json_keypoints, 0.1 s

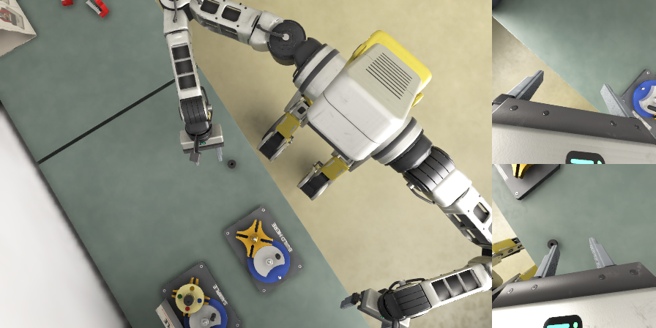R 377 -200 90, 25 36 -90, 81 -58 0, 57. L 391 406 124, 42 13 -90, 29 -96 0, 110. Base. Camera 416 -24 1115, -10 -8 -99, -69 72 1
{"right": {"points": [346.6, -242.7, 197.6, 345.6, -177.1, 89.9, 408.7, -222.0, 89.8]}, "left": {"points": [340.3, 390.7, 231.1, 410.2, 344.2, 123.6, 372.2, 468.5, 123.7]}, "base": [0.0, 0.0, 0.000]}

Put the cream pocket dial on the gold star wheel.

{"right": {"points": [328.2, -296.1, 196.6, 321.0, -232.5, 87.9, 387.5, -272.3, 87.8]}, "left": {"points": [340.0, 390.6, 231.4, 409.9, 344.3, 123.8, 371.9, 468.6, 124.1]}}
